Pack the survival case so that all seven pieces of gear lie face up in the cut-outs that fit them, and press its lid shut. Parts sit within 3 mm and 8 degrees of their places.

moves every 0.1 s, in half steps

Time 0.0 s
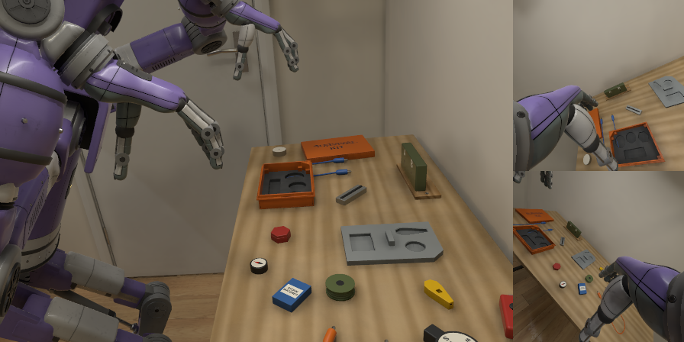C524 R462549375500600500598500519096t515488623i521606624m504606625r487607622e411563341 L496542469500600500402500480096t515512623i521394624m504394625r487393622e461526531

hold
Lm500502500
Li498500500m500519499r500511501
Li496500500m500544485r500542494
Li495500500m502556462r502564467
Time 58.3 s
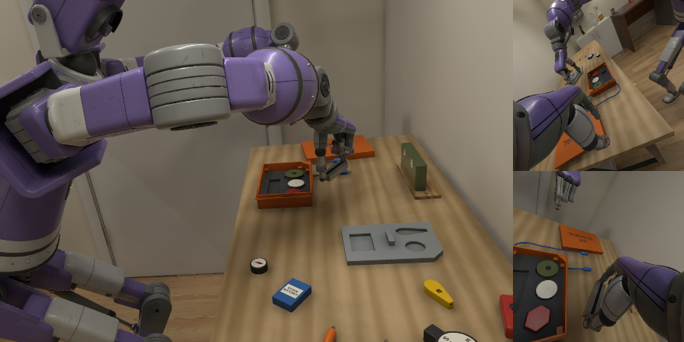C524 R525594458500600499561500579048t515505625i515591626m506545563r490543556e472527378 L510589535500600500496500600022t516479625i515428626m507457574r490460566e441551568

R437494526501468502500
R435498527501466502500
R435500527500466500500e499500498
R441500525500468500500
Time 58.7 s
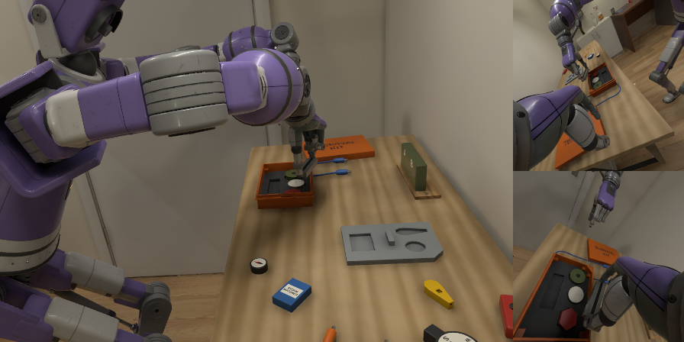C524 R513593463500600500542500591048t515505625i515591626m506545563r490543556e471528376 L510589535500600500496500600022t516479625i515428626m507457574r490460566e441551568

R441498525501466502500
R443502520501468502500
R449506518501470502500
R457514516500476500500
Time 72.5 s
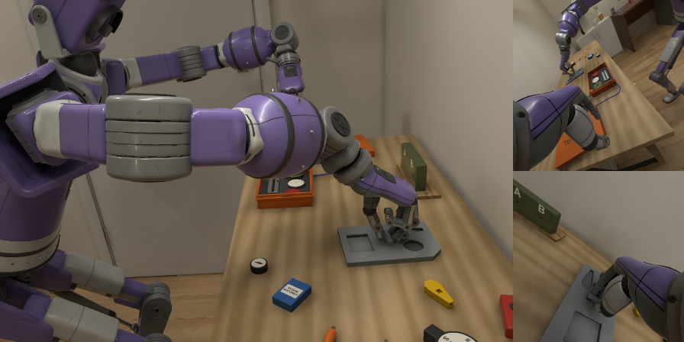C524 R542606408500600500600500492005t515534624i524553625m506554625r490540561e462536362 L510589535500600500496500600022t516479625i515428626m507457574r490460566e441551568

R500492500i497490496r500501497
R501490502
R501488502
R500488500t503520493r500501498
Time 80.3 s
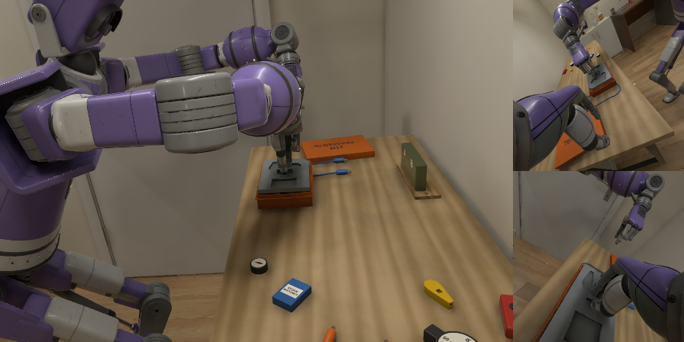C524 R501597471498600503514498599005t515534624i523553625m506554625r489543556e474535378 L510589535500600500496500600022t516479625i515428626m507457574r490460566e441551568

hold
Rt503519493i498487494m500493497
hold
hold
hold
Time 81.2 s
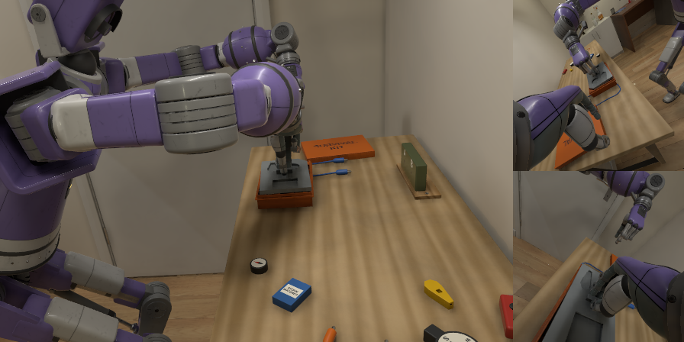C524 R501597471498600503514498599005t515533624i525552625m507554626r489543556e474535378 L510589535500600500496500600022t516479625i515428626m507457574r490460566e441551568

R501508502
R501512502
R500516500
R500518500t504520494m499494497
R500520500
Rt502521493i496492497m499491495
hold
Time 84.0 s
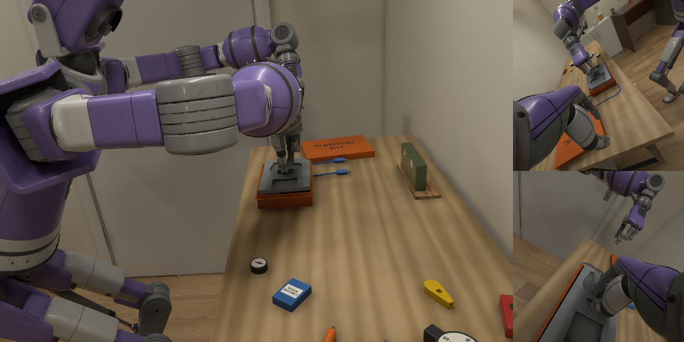C524 R501597471497600503514498599004t514534624i523552625m502553625r489543556e474535378 L510589535500600500496500600022t516479625i515428626m507457574r490460566e441551568

Rt507540479i496479489m502482489
R499498498501504502500
hold
R500500500
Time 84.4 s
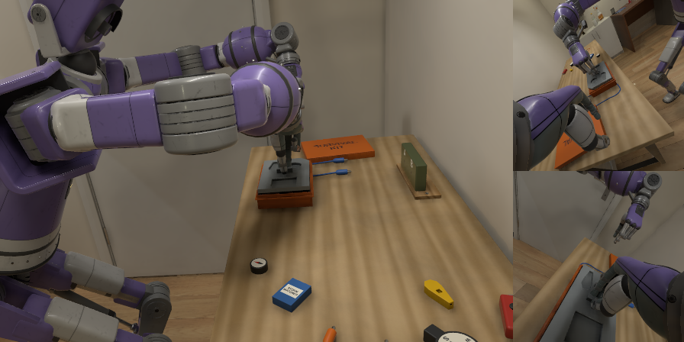C524 R501597471497600503517498599004t515534624i523552625m507553625r489543556e474535378 L510589535500600500496500600022t516479625i515428626m507457574r490460566e441551568

R501500502500502500500
hold
hold
hold
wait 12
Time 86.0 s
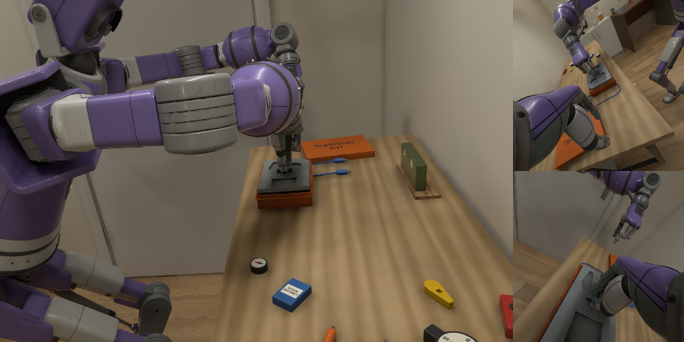C524 R501597471497600503517498598004t515534624i523552625m507553625r489543556e474535378 L510589535500600500496500600022t516479625i515428626m507457574r490460566e441551568

R500500500503498501500
R500500500503498503500
R499500498503498503500
hold
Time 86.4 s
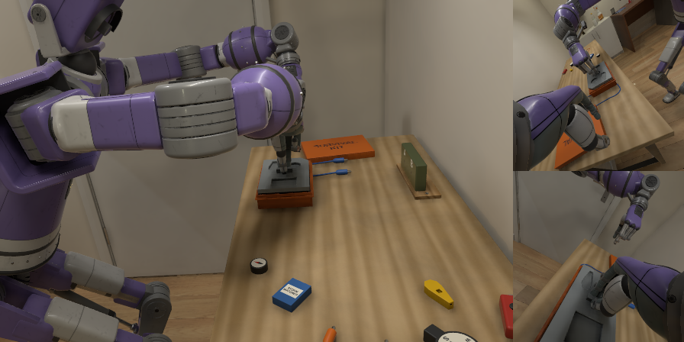C524 R501597471495600505516496599004t515534624i523552625m507553625r489543556e474536378 L510589535500600500496500600022t516479625i515428626m507457574r490460566e441551568

hold
R500502500
R500504500
R502504499
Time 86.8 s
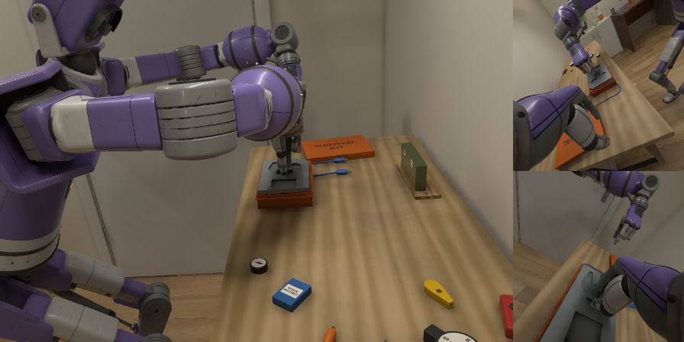C524 R501597471495600505516496599004t515534624i523552625m507553625r489543556e474537377 L510589535500600500496500600022t516479625i515428626m507457574r490460566e441551568

R502504499
R500504500
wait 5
R500500500
R500502500
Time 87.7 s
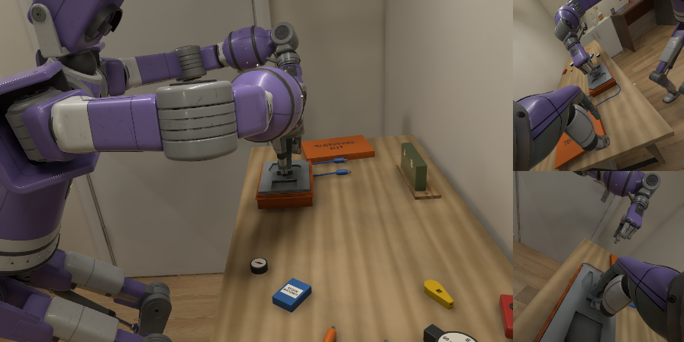C524 R501598471495600505516496599004t515534624i523552625m507553625r489543556e474537377 L510589535500600500496500600022t516479625i515428626m507457574r490460566e441551568

R500504500
R500504500
R500506500
R500506500
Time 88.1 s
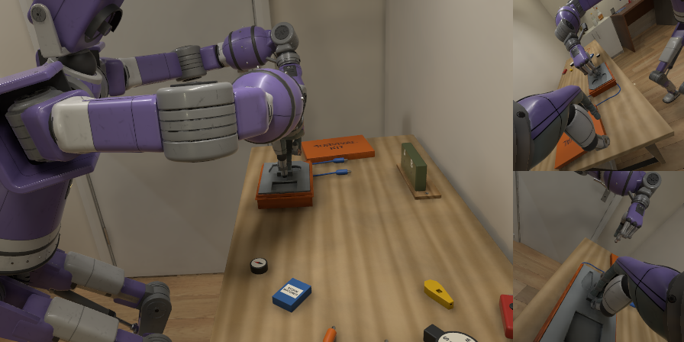C524 R501599471495600505516496599004t515534624i523552625m507553625r489543556e474538378 L510589535500600500496500600022t516479625i515428626m507457574r490460566e441551568

R501506502
R501506502
hold
R500502500
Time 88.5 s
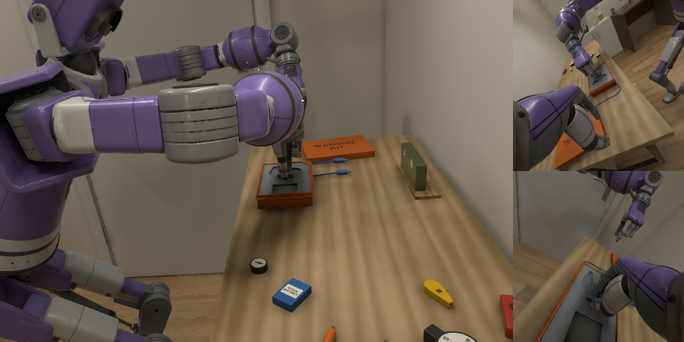C524 R501600471495600505516496599004t515534624i523552625m507553625r489543556e474538378 L510589535500600500496500600022t516479625i515428626m507457574r490460566e441551568

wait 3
Rt503521492i498489495m498490495
Rt500501500i500499500m500499500
Rt500499500i500501500m500501500
Rt500499500i499502500m501502500
Rt500499499i499502499m500502499
Rt500498499i500503499m500502499
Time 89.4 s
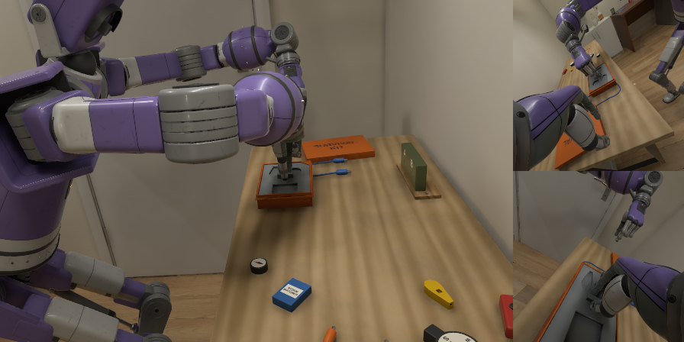C524 R501600471495600505516496599009t515532624i523555626m507556625r489543556e474538378 L509589535500600500496500600022t516479625i515428626m507457574r490460566e441551568

Rt500493500i500511500m500509500r500499504
Rt500490500i501513500m500512500r501498506
Rt500494501m499510501r501497507
Rr500499505
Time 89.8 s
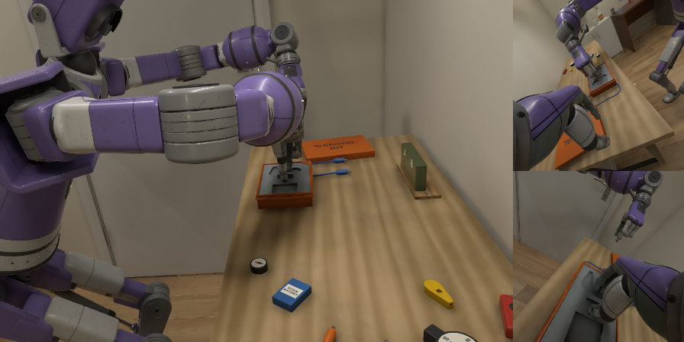C524 R501600471495600505516496599028t514524624i523567625m507567625r490541561e474538378 L509589535500600500496500600022t516479625i515428626m507457574r490460566e441551568

Rr500500504
Rt501500500
Rt501500500r500500502
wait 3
R500498500
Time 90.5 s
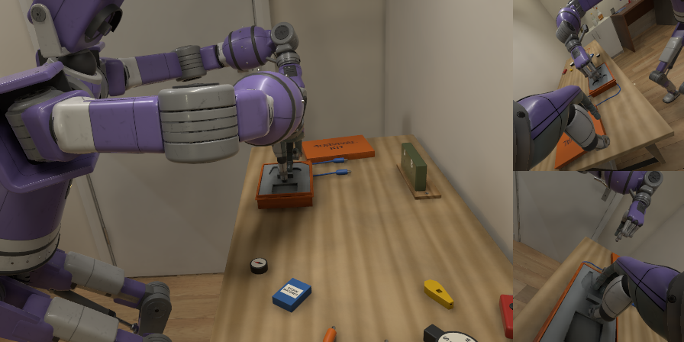C524 R501600471495600505516496599030t515524624i524568625m506568625r490540566e474538378 L509589535500600500496500600022t516479625i515428626m507457574r490460566e441551568

R500492500e497490497
R501486497t500501500 Le500502500
R504478492e496488495
R504472486500502500500
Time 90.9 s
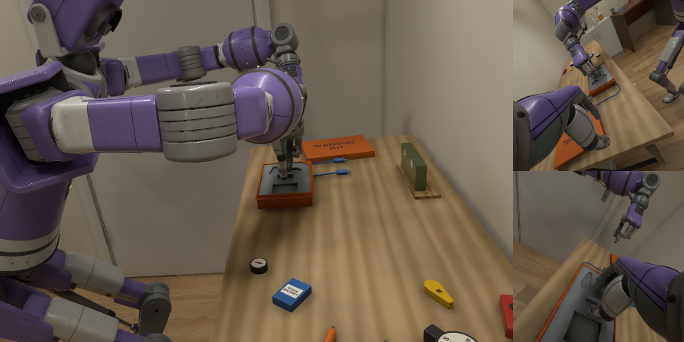C524 R501598470495600505516496599029t515525624i524568625m506568625r490540566e473537377 L509589535500600500496500600022t516479625i515428626m507457574r490460566e441551568

R511460474496510495500
R516464457489520493500
R527470439491526492500
R536480426495526497500e465488454
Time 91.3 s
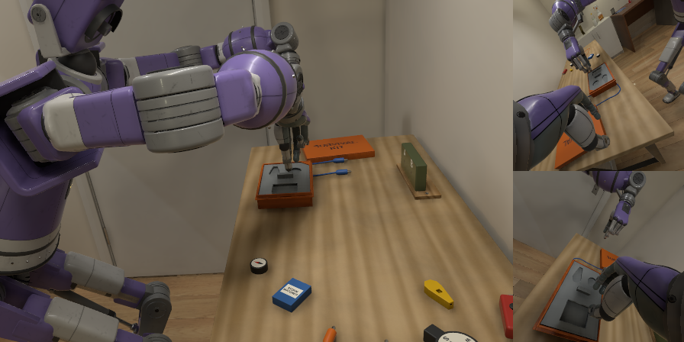C524 R506590461500600501529499596029t515525624i524568625m506568626r490540566e469531371 L509589535500600500496500600022t516479625i515428626m507457574r490460566e441551568

R541494418498526501500
R546500414500528500500
R545502415500528500500
R544502413498528501500e466504465
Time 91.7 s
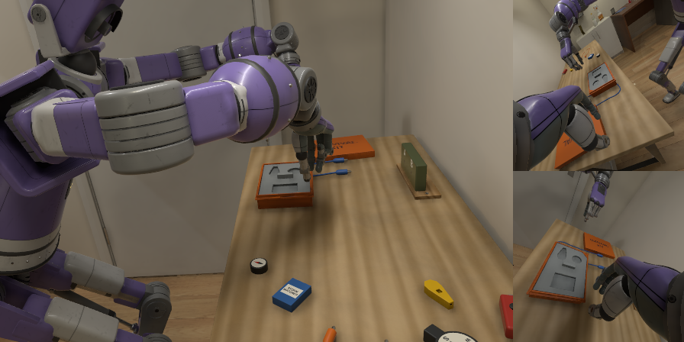C524 R515589443500600501548500588029t515525624i524568625m506568626r490540566e461533362 L510589535500600500496500600022t516479625i515428626m507457574r490460566e441551568

R545504415498528501500
R545504417499528498500
R545504415499530498500
R541502418500528500500
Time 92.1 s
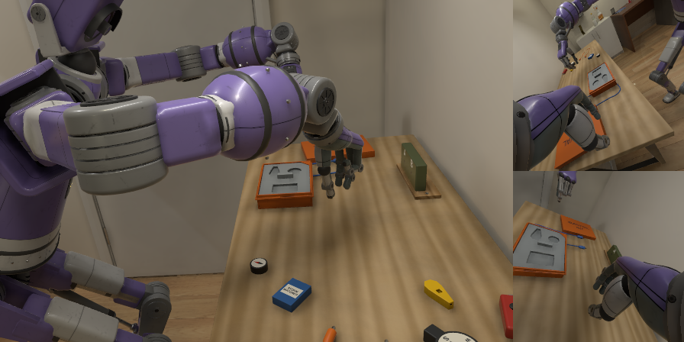C524 R523590427500600500563500578029t515525624i524568625m506568626r490540566e455535356 L510589535500600500496500600022t516479625i515428626m507457574r490460566e441551568

R543502415500528500500e484502488
R544504413498528501500
R543502415497528499500
R541504418499528498500
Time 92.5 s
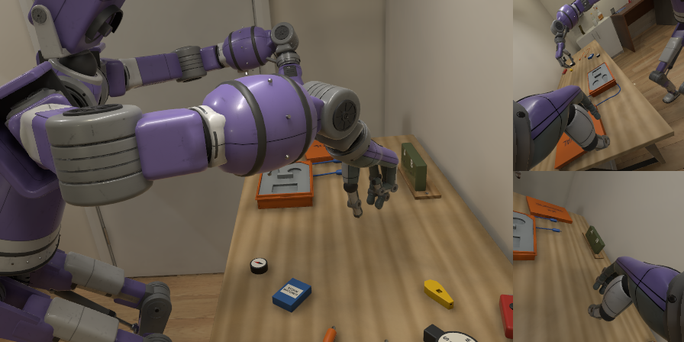C524 R534590406500600500580500560029t515525624i524568625m506568626r490540566e451536353 L510589535500600500496500600022t516479625i515428626m507457574r490460566e441551568

R543504415500528500500
R544502413500528500500e500498500
R539504418498528501500
R537510424497528499500
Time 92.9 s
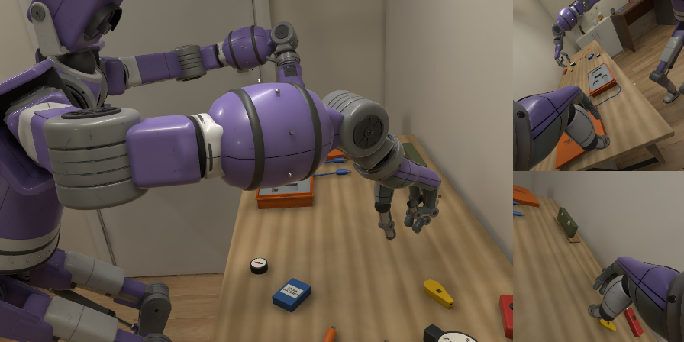C524 R541591390500600501589500545029t515525624i524568625m506568626r490540566e451536353 L510589535500600500496500600022t516479625i515428626m507457574r490460566e441551568

R531516438497522499500
R526518454499514498500
R516518472499508498500
R509516482
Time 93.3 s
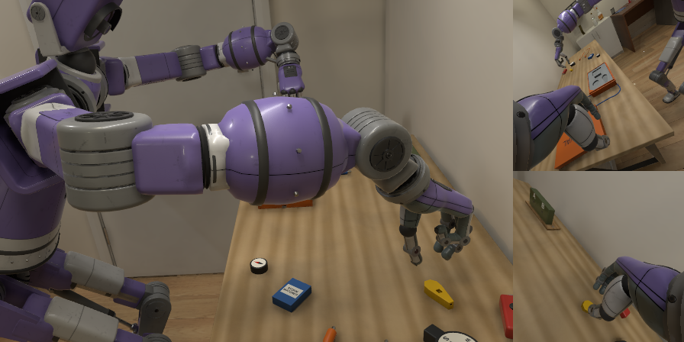C524 R548595377500600500595500531029t515525624i524568625m506568626r490540566e453538354 L510589535500600500496500600022t516479625i515428626m507457574r490460566e441551568

R504510492500502500500
R501504497
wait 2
R500500500t500499500i500502501m500500499
Rt500492502i499511503m499492494
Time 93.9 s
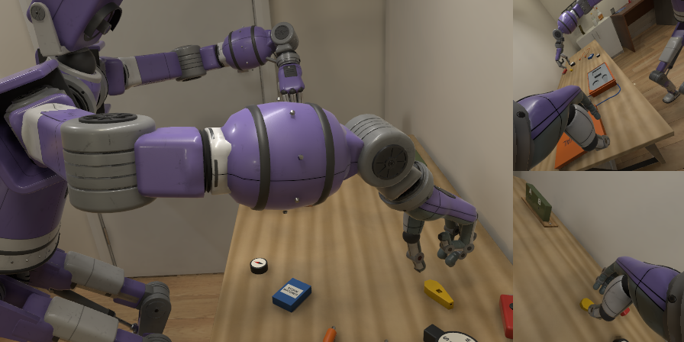C524 R548596376500600500595500530029t515525624i524569625m506568625r490540566e453539354 L510589535500600500496500600022t516479625i515428626m507457574r490460566e441551568

Rt499478502i496524502m499481478
Rt500469499i495530499m500476461
Rt500471497i495526496m500485459
Rm501495472
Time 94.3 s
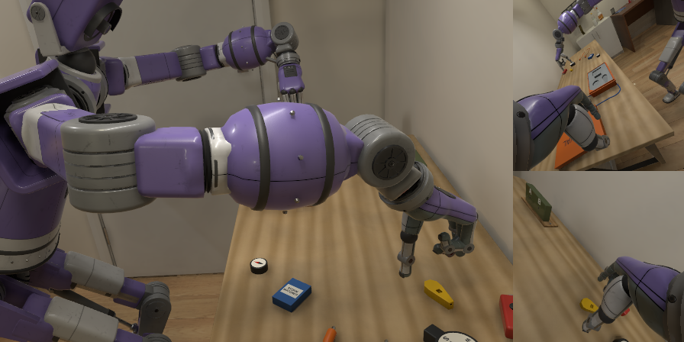C524 R548596375500600500595500530061t515496625i519600626m505544588r490540566e453539354 L510589535500600500496500600022t516479625i515428626m507457574r490460566e441551568

Ri496506498m501500487
Rm500500495
hold
hold
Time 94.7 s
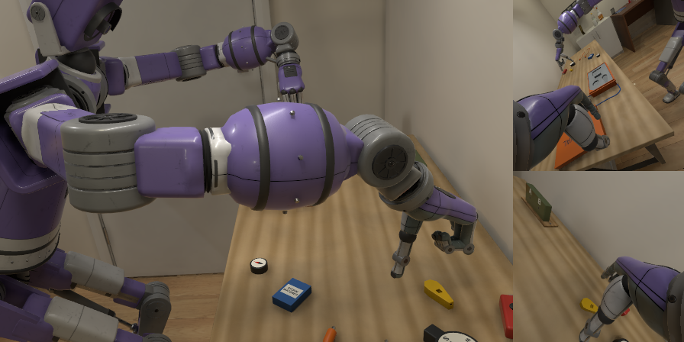C524 R548596375500600500595500530072t515488623i515606624m506544574r490540566e453539354 L510589535500600500496500600022t516479625i515428626m507457574r490460566e441551568

Rt500509501i500495501
Rt500515502i500490502
Rt500515501i500488501
Rt500512500i500487500
Rt500510500i500488500
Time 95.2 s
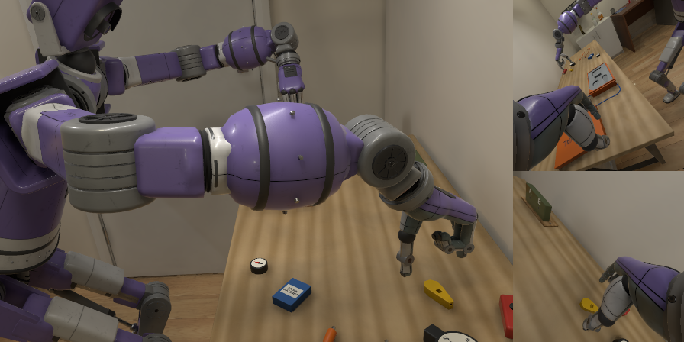C524 R548596376500600500595500530049t515504625i515592625m506544574r490540566e453539354 L510589535500600500496500600022t516479625i515428626m507457574r490460566e441551568

Rt500512500i500488500
Rt500513500i500487500
Rt500510500i500488500
Rt500501500i500496500
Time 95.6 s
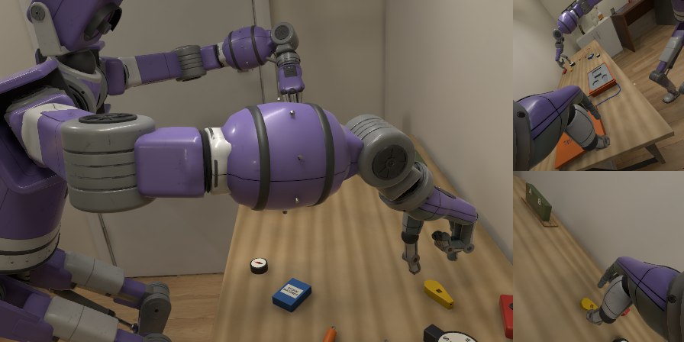C524 R548596376500600500595500530028t515518625i515577625m506544574r490540566e453539354 L510589535500600500496500600022t516479625i515428626m507457574r490460566e441551568

Rt501514497i501485497m500500498r500500498
Rt500501500i500497500m501500500r501500500
Rt500506499i500493499
Rt499496501i499505501m500500501r500500501
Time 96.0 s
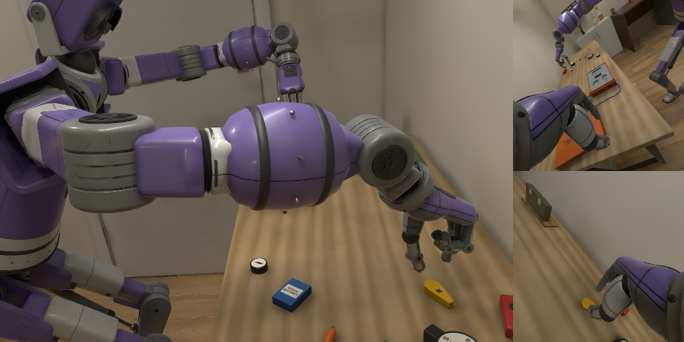C524 R548596376500600500595500530018t515523624i516569625m507544574r491540565e453539354 L510589535500600500496500600022t516479625i515428626m507457574r490460566e441551568

hold
R503502501
R503508501t500499500
R503512501
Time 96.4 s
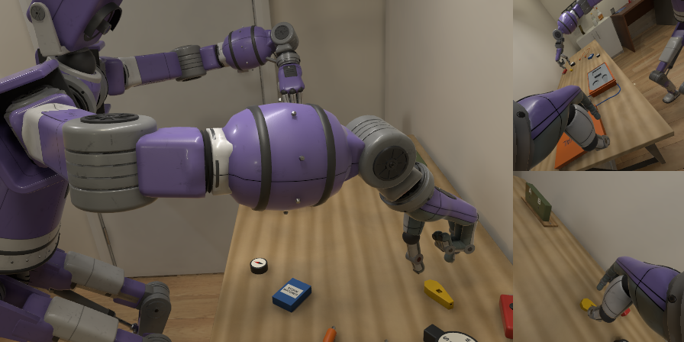C524 R549597376500600500595500530022t515522624i515572625m506544574r490540566e454539355 L510589535500600500496500600022t516479625i515428626m507457574r490460566e441551568

R503518501
R503520501
R502524499
R502522499
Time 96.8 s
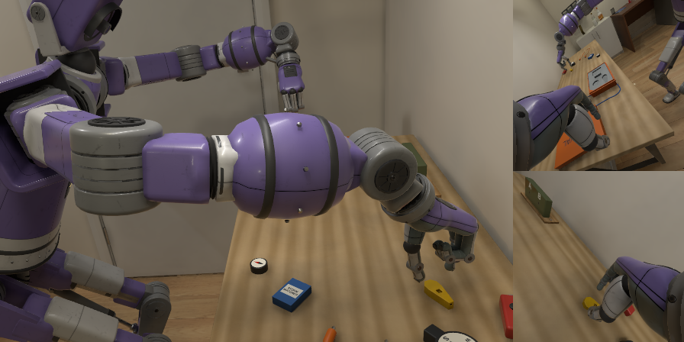C524 R549601376500600500595500530022t515522624i515572625m506544574r490540566e455540355 L510589535500600500496500600022t516479625i515428626m507457574r490460566e441551568

R500520500
R500518500
R500516500
R500516500e505498503
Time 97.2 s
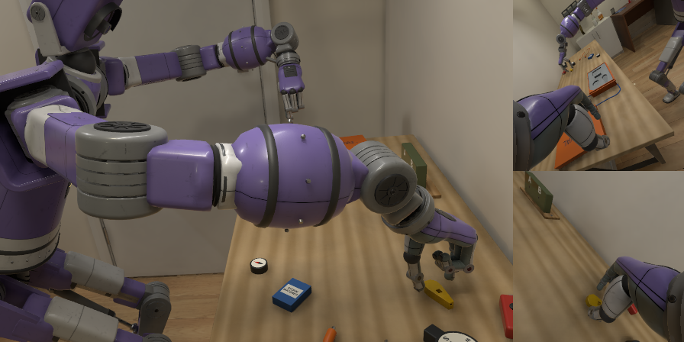C524 R549605376500600500595500530022t515522624i515572625m506544574r490540566e455542356 L510589535500600500496500600022t516479625i515428626m507457574r490460566e441551568

R500514500
R499508503
hold
R500502500
